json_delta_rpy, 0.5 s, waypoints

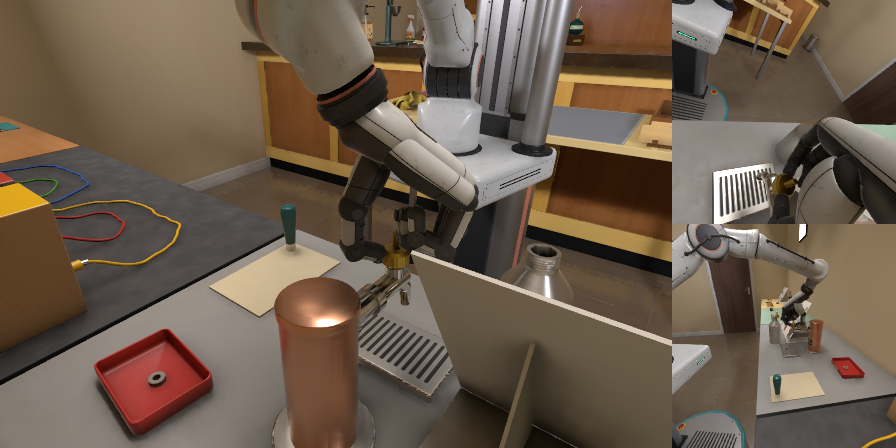R 585 352 153, 12 -7 -99, -87 47 -14, 11, tips 24 43 153, 25 89 155, 9 61 100, -14 57 90, -30 57 80. Base. Camera 888 642 415, -54 -71 -45, -79 61 -2

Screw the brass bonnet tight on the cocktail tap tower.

{"arm": {"position": {"x": 0.8, "y": -2.9, "z": 0.3}, "rotation": {"roll": 0.1, "pitch": -0.2, "yaw": -47.8}, "grip": 0.00, "thumb": {"thumb_x": 3.1, "thumb_y": 20.4, "thumb_z": -7.6}, "index": {"index_x": 3.6, "index_y": -20.8, "index_z": -9.8}, "middle": {"middle_x": 0.0, "middle_y": 0.4, "middle_z": -7.6}, "ring": {"ring_x": 0.1, "ring_y": 1.2, "ring_z": -6.6}, "little": {"little_x": 0.1, "little_y": 1.7, "little_z": -5.3}}, "base": {"forward": -0.1, "left": -0.1, "turn_left": 0.0}}
